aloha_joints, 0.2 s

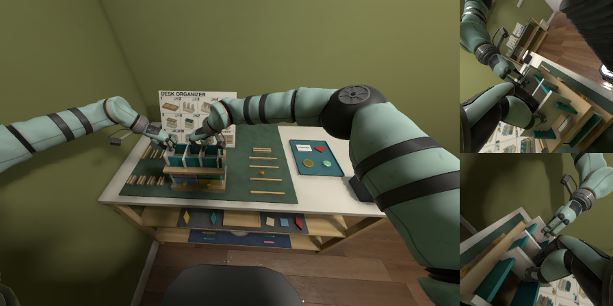R joints 105 20 -102 68 -66 36 140, 523 130 1022, 16 -1 -99, 11 99 1, 1, tips 13 31 105, 18 44 106, 4 46 105. L joints 71 71 -71 85 -70 68 82, 522 257 1021, 17 -5 -98, 2 100 -5, 1, tips 12 -33 105, 17 -47 105, 3 -47 105. Torso joints 307. Base. Camera 111 5 1437, 69 3 -72, 4 -100 0
[1.241, 1.245, -1.241, 1.481, -1.220, 1.187, 1.425, 0.01, 0.012, -0.033, 0.105, 0.017, -0.047, 0.105, 0.003, -0.047, 0.105, 1.834, 0.343, -1.777, 1.193, -1.149, 0.620, 2.444, 0.02, 0.013, 0.031, 0.105, 0.018, 0.044, 0.106, 0.004, 0.046, 0.105, 0.307, 0.000, 0.000, 0.000]

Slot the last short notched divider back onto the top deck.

[1.235, 1.240, -1.242, 1.476, -1.220, 1.182, 1.421, 0.00, 0.012, -0.047, 0.099, 0.017, -0.037, 0.101, 0.004, -0.042, 0.103, 1.825, 0.337, -1.779, 1.185, -1.150, 0.616, 2.440, 0.00, 0.017, 0.049, 0.098, 0.017, 0.036, 0.103, 0.004, 0.042, 0.104, 0.307, 0.000, 0.000, 0.000]
